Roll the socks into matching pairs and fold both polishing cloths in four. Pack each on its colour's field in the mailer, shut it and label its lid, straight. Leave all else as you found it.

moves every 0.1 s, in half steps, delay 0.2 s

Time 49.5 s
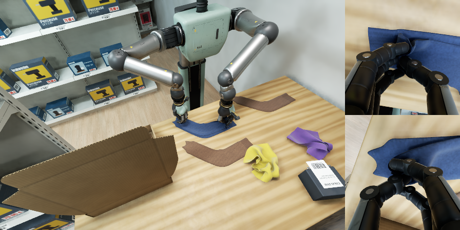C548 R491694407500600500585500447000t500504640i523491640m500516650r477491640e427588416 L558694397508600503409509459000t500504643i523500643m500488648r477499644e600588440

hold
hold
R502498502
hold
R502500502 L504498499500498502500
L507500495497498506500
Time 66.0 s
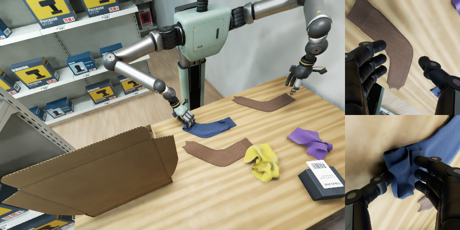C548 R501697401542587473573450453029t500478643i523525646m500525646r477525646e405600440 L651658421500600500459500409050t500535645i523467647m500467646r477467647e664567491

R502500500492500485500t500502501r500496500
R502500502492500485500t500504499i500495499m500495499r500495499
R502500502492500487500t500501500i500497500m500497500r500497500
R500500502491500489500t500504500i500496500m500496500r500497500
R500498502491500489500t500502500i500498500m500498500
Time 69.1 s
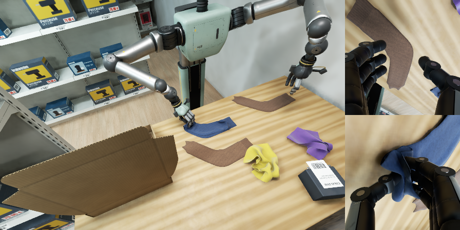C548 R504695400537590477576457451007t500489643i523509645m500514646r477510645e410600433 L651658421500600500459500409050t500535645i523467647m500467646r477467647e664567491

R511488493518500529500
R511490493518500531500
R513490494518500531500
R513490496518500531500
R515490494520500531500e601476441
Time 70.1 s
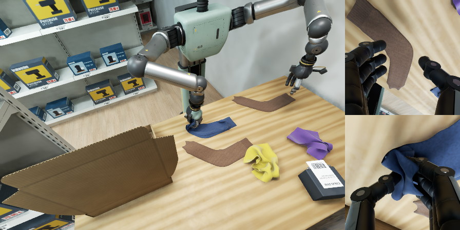C548 R509691396483598511583520447006t500489643i523508645m500513646r477510645e458587401 L651658421500600500459500409050t500535645i523467647m500467646r477467647e665567491

R515500494516494528500t500507497m500493498r500498499e620488489
R515502494514494528500e621492498
R513504496513494526500i500499500e618500505
R513504496513494524500t500506498m500494498r500498500e615506513
R513506494513494524500e616510521
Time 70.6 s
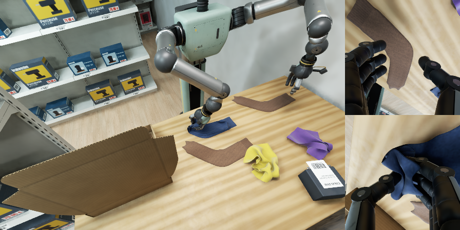C548 R512692394459589523577546456006t500490643i523508645m500513646r477509645e483584398 L651658421500600500459500409050t500535645i523467647m500467646r477467647e665567491

R511508493511494522500e610520526
R511506495512494520500t500505498e603528532
R508504497508496515500m500494499r500499500e579528528
R504504501503496508500t500503499i500501500m500495499
Rr500500501
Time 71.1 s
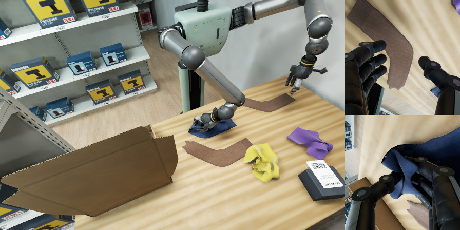C548 R516693393441575530567567467006t500489644i523508645m500513646r477509645e515589405 L651659421500600500459500409050t500535645i523467647m500467646r477467647e665567492

Rt500502500i500501501m500496499
R496500501500500500500t500501500i500501501
Rm500497499r500500499
R498498502
Rt500501500
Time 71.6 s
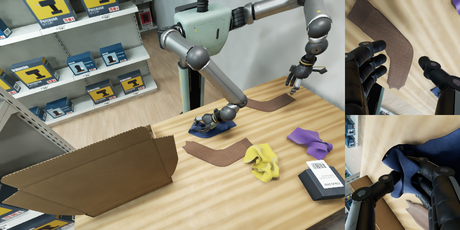C548 R516694393439574530566568468007t500488645i523510646m500513647r477510646e517589406 L651658421500600500459500409050t500535645i523467647m500467646r477467647e665567492

R496498501
R494498501r500500501
R494498501t500501500
hold
hold
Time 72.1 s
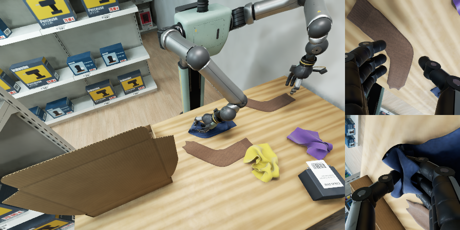C548 R516693392439574529566568468007t500488645i523510646m500513647r477510646e517589406 L651658421500600500459500409050t500535645i523467647m500467646r477467647e665567492

hold
R496500501499500496500
R498500502495500489500t500500499i500501501m500498500r500501500
R500500500494500485500t500497500i500505501m500502500r500504500
R502498498494500485500t500499500i500502501m500500499r500502500
R504498499492500485500t500496500i500505500m500503500r500504500
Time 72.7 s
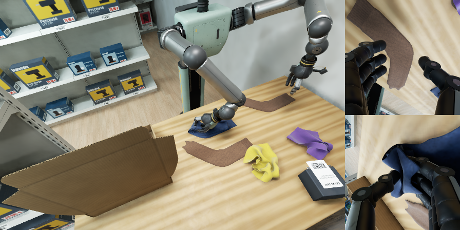C548 R516694392444578527570562466008t500487645i523511647m500513647r477511647e511586403 L651658421500600500459500409050t500535645i523467647m500467646r477467647e665567492

R506500499492498483500t500499500i500501500m500501500r500501500
R508500497490498481500t500496500i500504500m500504500r500504500
R510500497490500481500t500499500i500501500m500501500r500501500
R513498496490498481500t500496500i500504500m500503500r500504500
R515498492493496479500t500499500i500501500m500501500r500501500
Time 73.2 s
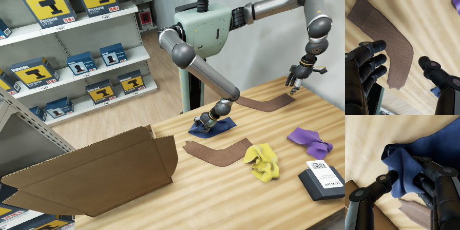C548 R519694391457588520579547462015t500483645i523515647m500516647r477516647e499581401 L651658421500600500459500409050t500535645i523467647m500467646r477467647e665567492

R519498492493496479500t500496500i500504500m500504500r500504500
R519500494491496479500t500499500i500501500m500501500r500501500
R515498496491496479500t500496500i500504500m500504500r500504500e452502494
R510496497491496479500t500499500i500501500m500501500r500501500e444510493
R508496499491496479500t500496500i500504500m500503500r500504500e446510495
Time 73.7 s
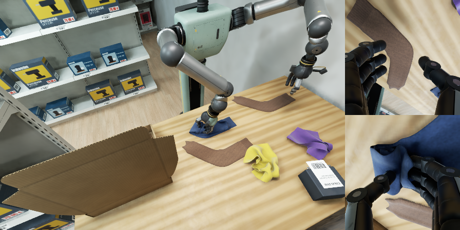C548 R524694389474596511588528462021t500480645i523518647m500519647r477519647e487579399 L651658421500600500459500409050t500535645i523467647m500467646r477467647e665567492

R506496499493496479500t500499500i500500499m500500499r500500499e444508499
R502494500493496479500t500496500i500504500m500503500r500503500
R497492504492498481500t500500499i500501500m500501500r500501500
R491484505492500481500t500496499i500504500m500504500r500504500
R489478507492500481500t500499500i500501500m500501500r500501500
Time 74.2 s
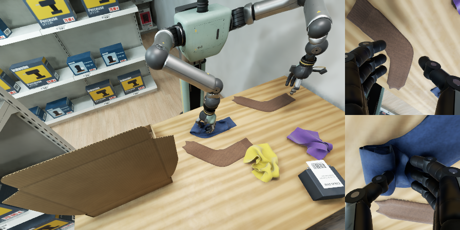C548 R526693388491600504593510464026t500477645i523521647m500521646r477521647e474580399 L651658421500600500459500409050t500535645i523467647m500467646r477467647e665567492

R485472508492500483500t500496500i500504500m500504500r500504500
R483468508494500485500t500498500i500501500m500502500r500501500
R483466508496500485500t500495500i500505500m500505500r500505500
R483468508496500487500t500493500i500507500m500507500r500507500
R487480506t500490500i500510500m500510500r500510500
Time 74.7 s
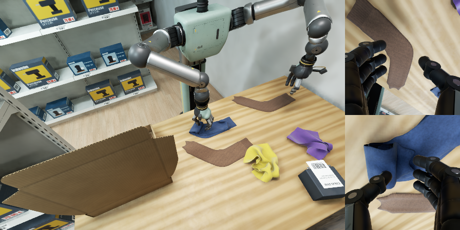C548 R523686389508600496593491464034t500473645i523525647m500525647r477525647e453577404 L651658421500600500459500409050t500535645i523467647m500467646r477467647e665567492

hold
R500498500500500500500
hold
R498500502
R487502508499502496500e477514505
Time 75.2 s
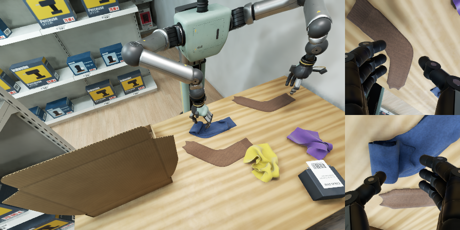C548 R522683390511599495592488464052t500465645i523534647m500534647r477534647e449577406 L651658421500600500459500409050t500535645i523467647m500467646r477467647e664567491

R476504513497506494500t500499500i500501500r500501500e458528511
R468506516497508492500e449530518
R467510518497510492500
R472512516495510489500
R474514515495510489500t500499500m500501500r500501500
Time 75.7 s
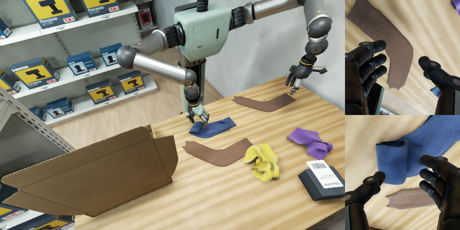C548 R516685393517598492589482459054t500464645i523535647m500535647r477535647e438582409 L651658421500600500459500409050t500535645i523467647m500467646r477467647e665567491

R476516513495510489500
R481518510493512489500e456532527
R489520509493510489500e460536525
R493520505493506489500e469532522
R498520502494502487500
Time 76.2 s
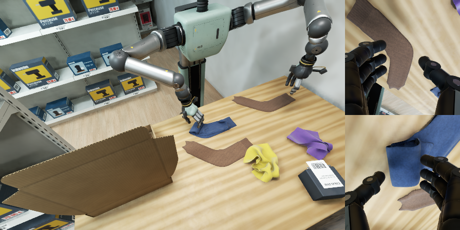C548 R511689395525596486583472452055t500463645i523535647m500535646r477536647e427588416 L651658421500600500459500409050t500535645i523467647m500467646r477467647e665567491

R498520502494502487500
R498520502493500489500
R500518502493500491500t500502500i500498500m500498500r500498500
R502512500493500491500t500501500i500499500m500499500r500499500
R504504501495500489500t500505500i500497500m500498500r500497500
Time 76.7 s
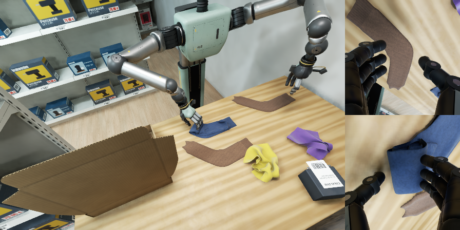C548 R510695395534592480579460453055t500463645i523535647m500535646r477536647e420595422 L651658421500600500459500409050t500535645i523467647m500467646r477467647e665567491

R506506499494500487500t500508499i500495499m500495499r500495499
R508506497492500487500
R506506497492500487500t500509499i500494499m500494499r500494499
R504502499492500487500t500508499i500494500m500494500r500494500
R502502500492500485500t500507499i500494500m500494500r500494500
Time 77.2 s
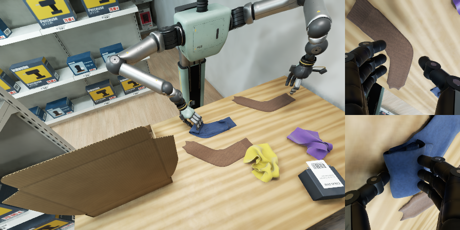C548 R512696394543587474574450455041t500472643i523530646m500531646r477531646e415598426 L651658421500600500459500409050t500535645i523467647m500467646r477467647e664567491

R502502500492500485500t500506499i500494500m500494500r500494500
R502500502492500485500t500506499i500494499m500494499r500494499
R504498503490500485500t500505499i500495499m500495499r500495499
R502500500490500485500t500505500i500495500m500495500r500495500
R502500500492500485500t500504500i500496500m500496500r500496500
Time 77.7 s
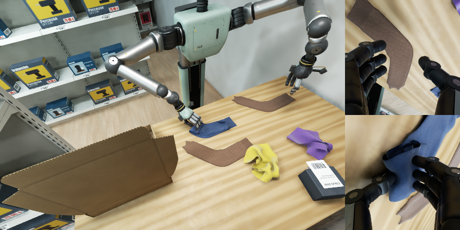C548 R513697394554577467566436460022t500482642i523521645m500522645r477522645e410602434 L651658421500600500459500409050t500535645i523467647m500467646r477467647e665567491

R500500500492500487500t500504500i500496500
R500500502492500487500t500504500i500496500m500496500r500496500e492510513
R500500502493500489500i500496500m500496500r500496500
R500500502495500491500t500504500m500496500r500496500
Rt500504499i500496499m500496499r500496499
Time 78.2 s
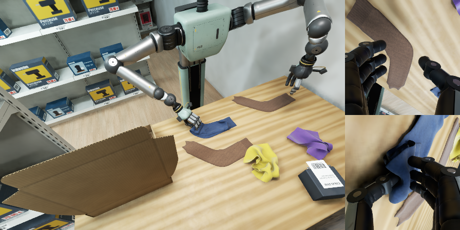C548 R513697394563568462558426465013t500487642i523516646m500517645r477517645e407604438 L651658421500600500459500409050t500535645i523467647m500467646r477467647e664567491

R500500502498500498500t500504499i500496499m500496499
Rt500504499r500497500
Rm500496500
Ri500498500r500498500
Rt500504499i500497500r500498500
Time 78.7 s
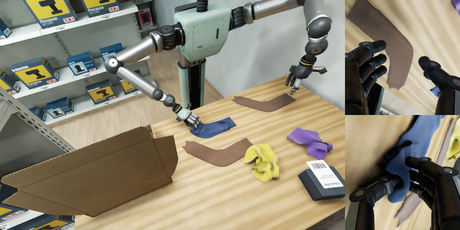C548 R513697393565566461556425466007t500489642i523512645m500514646r477512645e407604438 L651658421500600500459500409050t500535645i523467647m500467646r477467647e664567491

Rm500495499r500498500
Rr500497500
R502498502t500505498i500497499
R504500503
Ri500497499m500495498r500498499
hold
R500498502
Rm500495499
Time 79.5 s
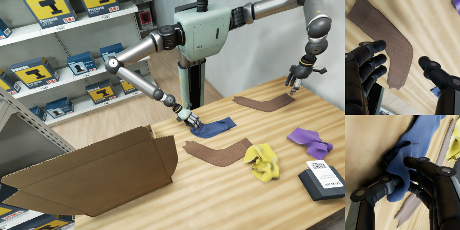C548 R514697394565566461556425466006t500490642i523510645m500513646r477510645e407605438 L651658421500600500459500409050t500535645i523467647m500467646r477467647e664567491

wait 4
R502496502501498504500
R502492500507496511500
R504490499508496517500
R506490499510496519500
R508488499511496522500
R506486499513494524500
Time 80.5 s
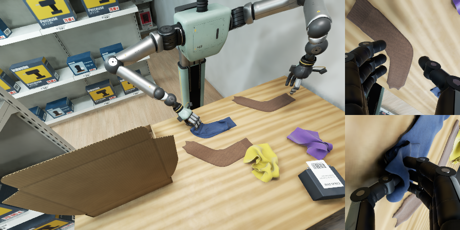C548 R514696393559573466563431464006t500490642i523510645m500513646r477510645e409603435 L651658421500600500459500409050t500535645i523467647m500467646r477467647e664567491

R506488499513494526500
R506490497514494528500
R510488497514492530500
R510488497514492530500
R512490498512490530500
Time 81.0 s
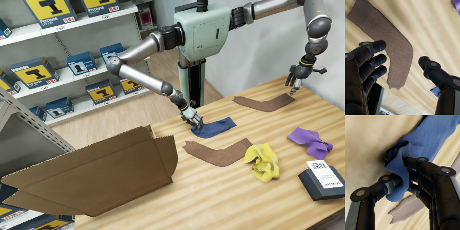C548 R515694393544587477577450461006t500490642i523510645m500513646r477509645e417599425 L651658421500600500459500409050t500535645i523467647m500467646r477467647e664567491

R515488496510486530500
R515488496508484531500
R517488496508484531500
R517490496508484531500
R517490496508482531500
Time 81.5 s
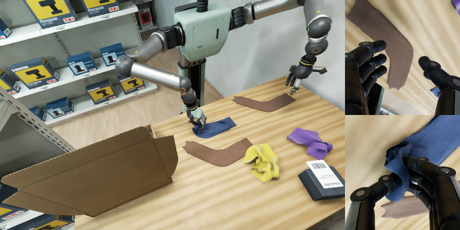C548 R518692391520597491592478467006t500490642i523509645m500513646r477509645e436592409 L651658421500600500459500409050t500535645i523467647m500467646r477467647e664567491

R518492498508482531500e607472468
R518494498508482531500e614468475
R518494498506484531500e623466484
R518498500504484531500e620466493
R518500500502484531500e625472502
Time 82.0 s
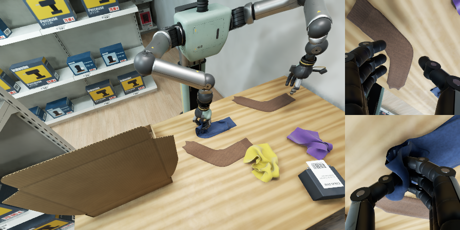C548 R523690390489599500598511483006t500490642i523509645m500513646r477509645e470583399 L651658421500600500459500409050t500535645i523467647m500467646r477467647e665567491

R518500500500484530500e626478510
R518500500500486530500e619492516
R518502500498486530500e616500523
R518504502498486528500e613502531
R516504502499486526500e603510534
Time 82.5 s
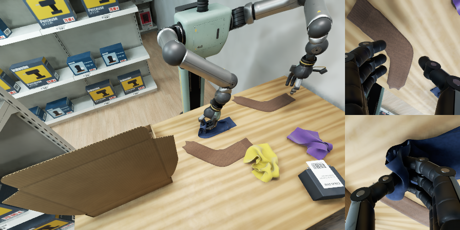C548 R528690390462592498592538497005t500490642i523509645m500513646r477509645e501578402 L651658421500600500459500409050t500535645i523467647m500467646r477467647e665567492

R516504502499488524500e594518536
R514506504499488524500e591520542
R514506504499488520500e583522543
R514508504500490518500
R508506503498492514500
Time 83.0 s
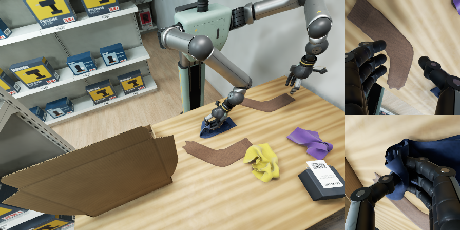C548 R532691390441581492580559508005t500490642i523509645m500513646r477509645e526581412 L651658421500600500459500409050t500535645i523467647m500467646r477467647e665567492

R502502502
hold
hold
hold
hold
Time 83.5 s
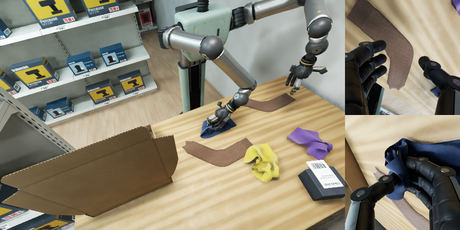C548 R534692390436576489575565511005t500490642i523509645m500513646r477509645e532584415 L651658421500600500459500409050t500535645i523467647m500467646r477467647e664567491

hold
R496498501
hold
hold
hold
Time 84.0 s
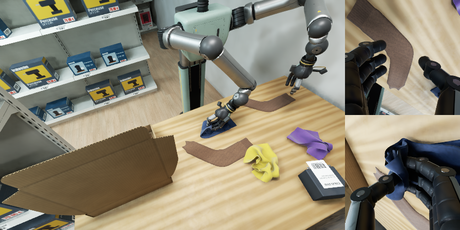C548 R534692390436576489575565511005t500490642i523509645m500513646r477509645e532584415 L651658421500600500459500409050t500535645i523467647m500467646r477467647e665567492

R500500502501500494500t500504499i500499500
R506502503501500490500t500500501i500502501m500498500r500502501
R508502503504500486500t500492502i500508501m500504500r500508501
R510502503504500484500t500494502i500506501m500502500r500506501
R512500504502500482500t500490502i500507501m500505500r500507501
R513500506502498482500t500495501i500502501m500502500r500502501
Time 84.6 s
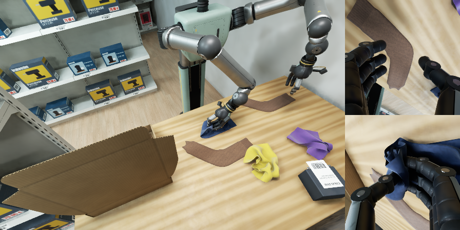C548 R535693390440580490579560512008t500489643i523511646m500514647r477511645e529582413 L651658421500600500459500409050t500535645i523467647m500467646r477467647e665567492

R515500506503496480500t500494501i500505501m500504500r500505501
R515500506505494480500t500498500i500502500m500501500r500502500
R517500506505494478500t500496500i500505500m500504500r500505500
R515500506505492478500t500499500i500501500m500501500r500501500
R513498508505492478500t500496500i500504500m500504500r500504500
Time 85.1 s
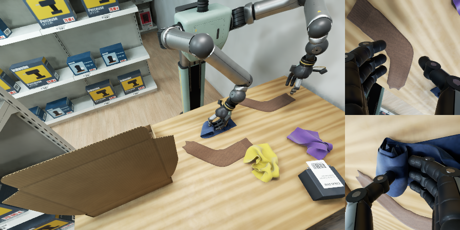C548 R540693391455589491588546516021t500480645i523518647m500518647r477519647e520578409 L651658421500600500459500409050t500535645i523467647m500467646r477467647e665567492

R511498508505492480500t500499500i500501500m500501500r500501500e449506477
R507496507505492480500t500495500i500504500m500505500r500504500
R503496506505492480500t500499500i500501500m500501500r500501500
R501496506505492478500t500496500i500504500m500504500r500504500
R497494504507494479500t500499500i500501500m500501500r500501500
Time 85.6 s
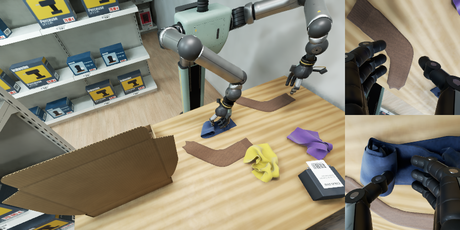C548 R545693393473596492593528524027t500477645i523522647m500522647r477522647e507576404 L651658421500600500459500409050t500535645i523467647m500467646r477467647e665567492

R494488501507498479500t500496500i500504500m500504500r500504500
R490482501505500480500t500499500i500501500m500501500r500501500
R488476500507500481500t500496500i500504500m500504500r500504500
R486474500507498481500t500499500i500501500m500501500r500501500
R484472498504500482500t500496500i500504500m500504500r500504500
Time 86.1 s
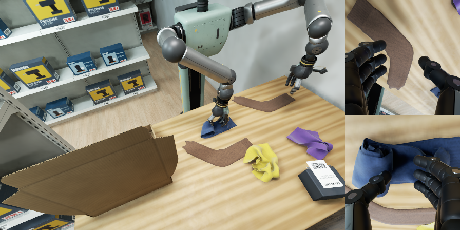C548 R545690394494600496596506529035t500473645i523526647m500526647r477526647e487574400 L651658421500600500459500409050t500535645i523467647m500467646r477467647e665567492

R484470496504500484500t500499500i500501500m500501500r500501500
R484470496506500487500t500496500i500504500m500504500r500504500
R484472498506500489500t500493500i500506500m500506500r500506500
R488482498503500492500i500506500m500506500r500506500
hold
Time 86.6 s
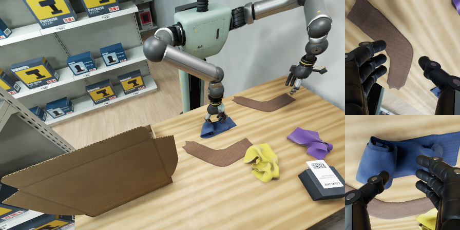C548 R541684393508600501595492529041t500470645i523529647m500529647r477529647e473572401 L651658421500600500459500409050t500535645i523467647m500467646r477467647e665567492

hold
hold
hold
hold
R486500500500504498500i500501500m500501500r500501500
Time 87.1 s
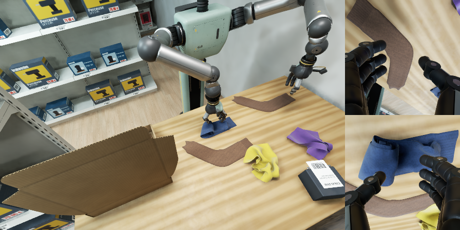C548 R540682392512599502595488529053t500464645i523534647m500534647r477534647e468571402 L651658421500600500459500409050t500535645i523467647m500467646r477467647e665567491

R472504496501510494500t500499500
R464506495501514492500
R460508497501516492500i500501500m500501500r500501500e441526506
R462510495501518492500t500499500i500501500e438530508
R464512495501518490500m500501500r500501500
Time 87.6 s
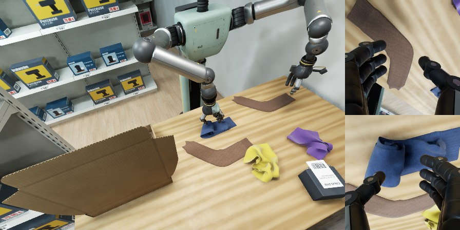C548 R535683391516599502596484521054t500464645i523535647m500535647r477535647e458575403 L651658421500600500459500409050t500535645i523467647m500467646r477467647e665567492

R468514496501518490500t500498500i500502500m500501500r500501500
R472516496501520490500
R480516499501520490500m500502500r500502500e460534511
R484518500501518490500e456542512
R490518501502512486500e458544515
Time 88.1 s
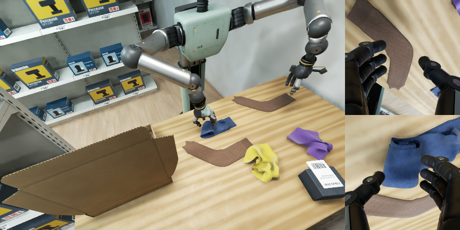C548 R527687390525597499597475504056t500462645i523536647m500536647r477536647e443582407 L651658421500600500459500409050t500535645i523467647m500467646r477467647e665567492

R494518501500508484500e459536517
R496520501498504482500e465530518
R500520502498500482500t500499500i500501500e470526516
R498520502498500484500e476524515
R498518502498500486500t500502500i500498500m500498500r500498500e480522514
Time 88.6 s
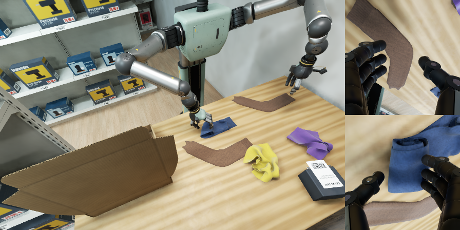C548 R525692390536593497593464495058t500462645i523537647m500537647r477537647e434590411 L651658421500600500459500409050t500535645i523467647m500467646r477467647e665567491

R502510502500500488500i500499500m500499500r500499500e483518510
R504502503499500490500t500506499i500497500m500497500r500497500
R506504501499500490500t500509498i500495499m500495499r500495499
R508504501500500488500i500495499
R508504501500500488500t500509498i500493499m500494499r500494499
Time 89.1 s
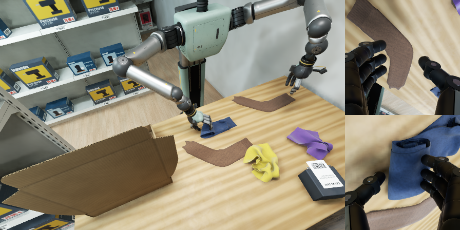C548 R525695390547588496588452496054t500464645i523536647m500536647r477536647e429595414 L651658421500600500459500409050t500535645i523467647m500467646r477467647e665567491

R506502501500500486500t500508499i500494500m500494500r500494500
R506502503500500486500t500508499i500494500m500494500r500494500
R504500503498500484500t500507500i500495500m500494500r500494500
R504500503498498484500t500506499i500495499m500495499r500495499
R502500502498500484500t500506499i500495499m500495499r500495499
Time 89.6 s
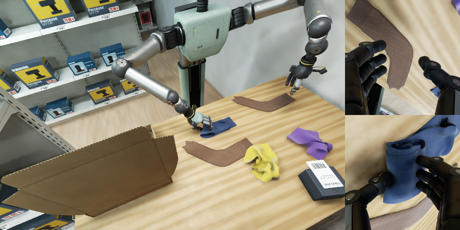C548 R528696389558581496581441496033t500476643i523527646m500527646r477527646e424599418 L651658421500600500459500409050t500535645i523467647m500467646r477467647e665567491

R504500503500500484500t500505499i500494499m500495499r500495499
R502502502500500486500m500496500r500496500
R502500500500500488500t500504500i500496500m500496500r500496500
R500500500498500488500t500504500i500497500r500497500
R500500502498500488500i500497500m500497500r500497500
